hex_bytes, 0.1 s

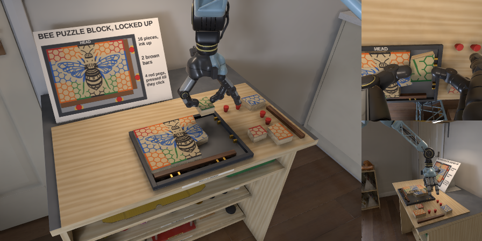R 81 500 732, 3 100 0, 94 -3 33, 38, tips 0 -32 159, 30 105 171, 0 29 161, -30 105 172. Camera 591, 1 62 79, 100 -1 0

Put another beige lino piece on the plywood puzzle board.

92B8378087F87FD80AD9A80080D7F48008008008007F37F3800800800
